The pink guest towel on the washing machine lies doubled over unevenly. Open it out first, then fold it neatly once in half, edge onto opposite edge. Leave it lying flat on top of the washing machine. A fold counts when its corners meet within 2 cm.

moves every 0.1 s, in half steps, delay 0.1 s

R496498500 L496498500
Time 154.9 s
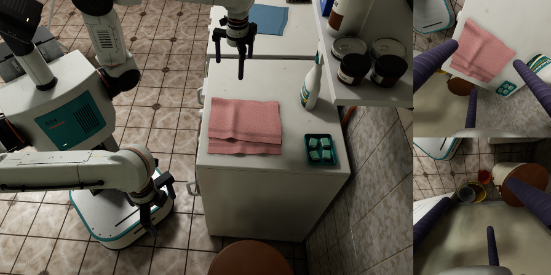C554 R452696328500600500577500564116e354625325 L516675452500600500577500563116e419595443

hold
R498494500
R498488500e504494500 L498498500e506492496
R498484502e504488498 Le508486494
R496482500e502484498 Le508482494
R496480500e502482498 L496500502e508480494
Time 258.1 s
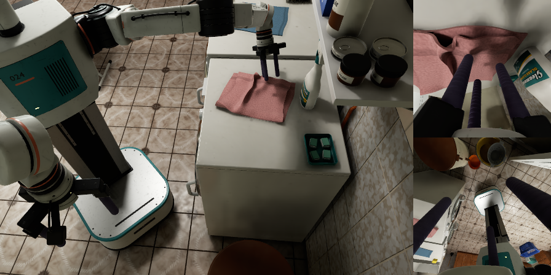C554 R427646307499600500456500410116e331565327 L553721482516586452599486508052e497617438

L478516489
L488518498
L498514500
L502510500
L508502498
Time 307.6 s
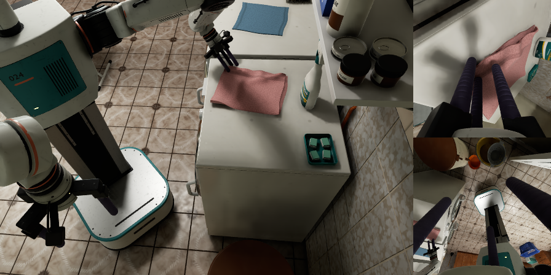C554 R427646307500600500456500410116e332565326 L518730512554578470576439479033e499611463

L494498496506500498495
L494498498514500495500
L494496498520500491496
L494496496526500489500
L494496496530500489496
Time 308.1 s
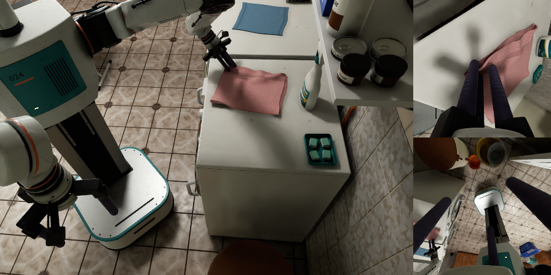C554 R427646307500600500456500410116e332565326 L517730511558579479573438472023e498610459

L494496496526500491500e496498458
L494496498520500493494
L494500498
L496500500500500498497
L496500500492500502500
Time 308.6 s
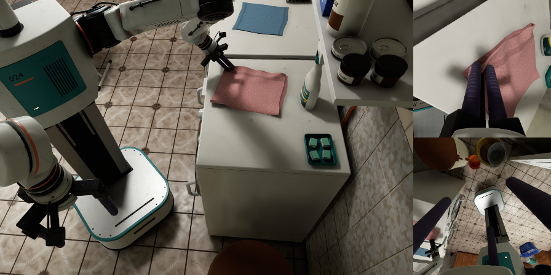C554 R427646307500600500456500410116e332565327 L516730510563577493569440460010e498610450

L496502498488500506500
L496502498486500505500
L496500500486500505495
L496500500488500504495
L496500498492500504495
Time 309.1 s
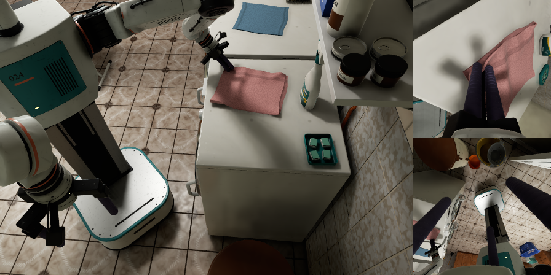C554 R427646307500600500456500410116e332565326 L516730509560578483572438468009e498610456

L496500498496500502500
L496498498498500500500
L498496498498500500500
L498492500
L496488500
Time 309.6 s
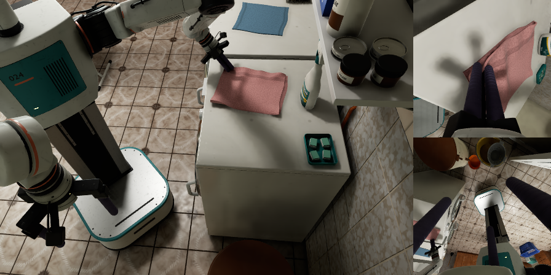C554 R427646307500600500456500410116e332565326 L516730509559579482573438470009e498609456

L492486498
L494488498
L496494500
hold
hold
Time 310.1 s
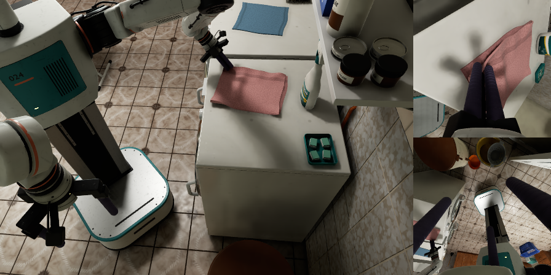C554 R427646307500600500456500410116e332565326 L515728509559579482573438470009e498608455

hold
hold
L494496500514500495500
L490496498528500489500
L486498495533500487500
L486502495528500489500
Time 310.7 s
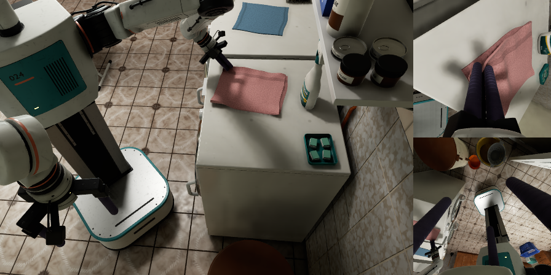C554 R427646307500600500456500410116e332565326 L514728508563577492570439461009e497609448

L490506498520500493500
L494506500512500494500
L496504500508500496500
L498502500504500498510
L500498502502500500506
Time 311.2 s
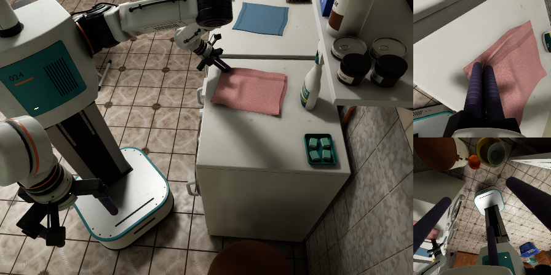C554 R427646307500600500456500410116e332565327 L513729508567574503566442452009e497612444

L502496504502500500513
L502496502502500500500
L504494504502500498515
L504494506
L502496504498500502511
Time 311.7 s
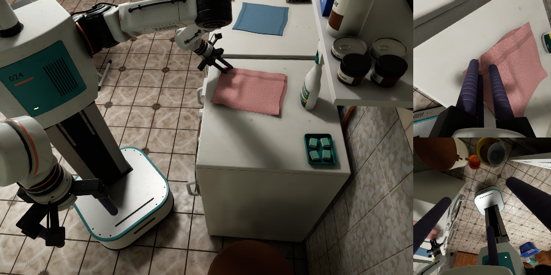C554 R427646307500600500455500410116e332565327 L514728509568573505566442451029e497612443

L504496506492500504500e499486514
L504498506488500506513
L506498510486500505500
L504500508484500507505
L504498506488500504500
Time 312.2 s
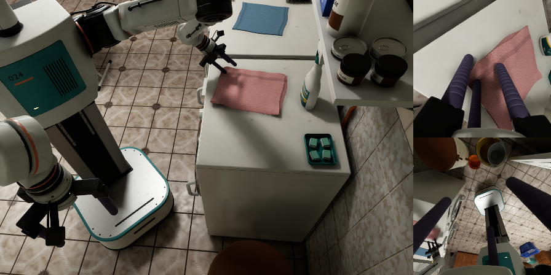C554 R427646307500600500456500410116e332565326 L516727511565576498568441457055e497609449

L504498504494500502500
hold
hold
hold
L498492502498500500503
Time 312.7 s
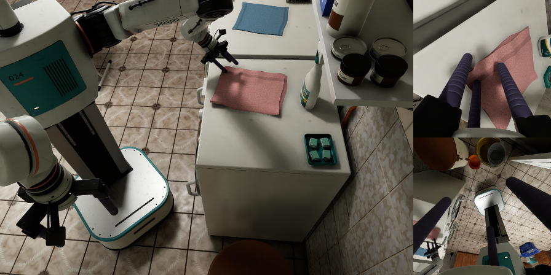C554 R427646307500600500456500410116e332565326 L516727511564577494569440460056e497608450

L500482502494500502506
L504468498490500504500
L510452488488500504509
L525438471488500504500
L540432451490500504504
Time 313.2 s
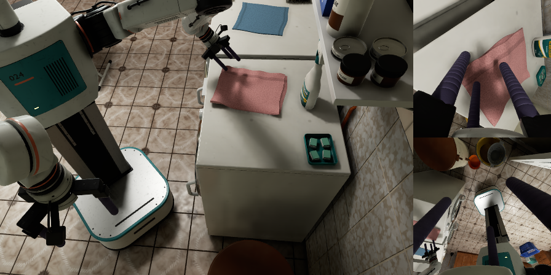C554 R427646307500600500455500410116e332565326 L519719510561578488571439465066e494601445

L548434440494500502500
L546444442496500502500
L529468463
L508488490
hold
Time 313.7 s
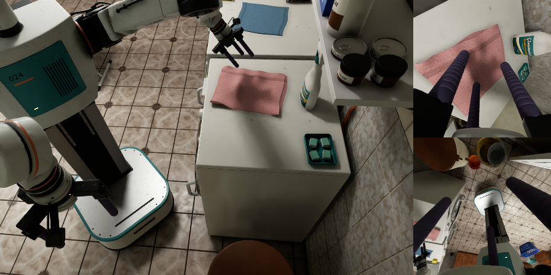C554 R427646306500600500456500410116e332565326 L529706497559579485572439467070e487595431

hold
hold
hold
L496498498
L496498498
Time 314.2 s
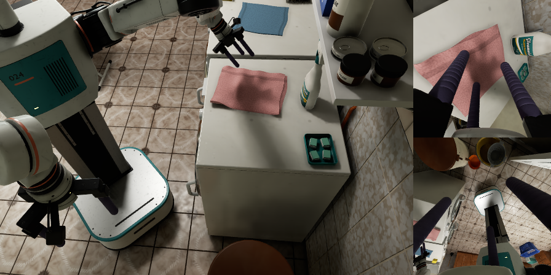C554 R427646307500600500456500410116e332565326 L529706497560579485572439468070e487595431

hold
hold
hold
hold
L488464502502500508515
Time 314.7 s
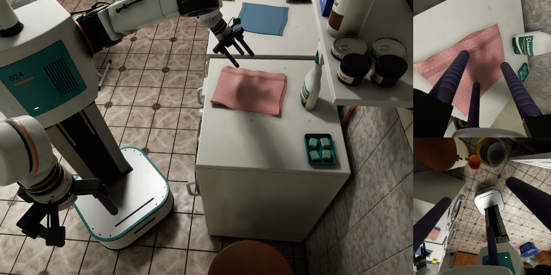C554 R427646307500600500456500410116e332565326 L529706497560579484572439468070e487595431

L478430503505498516530
L472416503507498518500
L472416503507498520521
L476418503507498520500
L478424505507500518500
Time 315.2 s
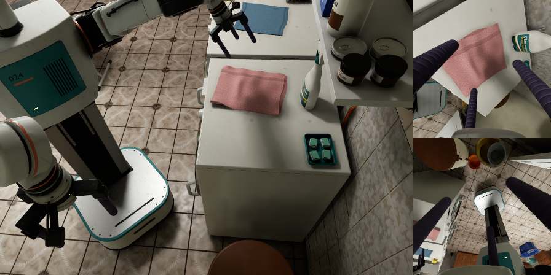C554 R426646307500600500455500410116e332565326 L523685498546588491582454466116e475586418

L486452503506500512500
L494482502
hold
hold
hold
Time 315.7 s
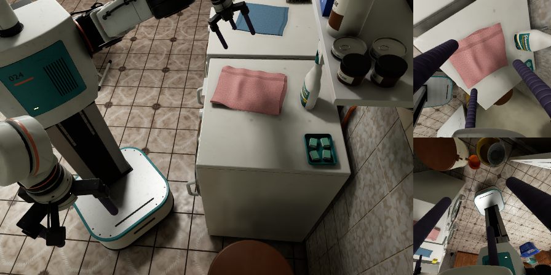C554 R427646307499600500456500410116e332565327 L522680498541591493584459465116e472584416

hold
hold
hold
hold
hold
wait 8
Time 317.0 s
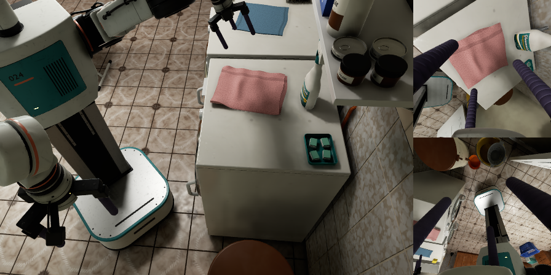C554 R427646307500600500456500410116e332565327 L522679498541591493584459465116e472584416

done
